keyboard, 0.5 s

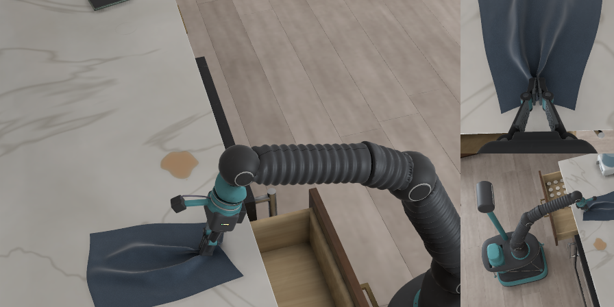R -148 1152 914, -37 93 -8, -22 0 98, 3. Camera 1347, -6 69 72, 100 8 0

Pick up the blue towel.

> a1 r16 x1
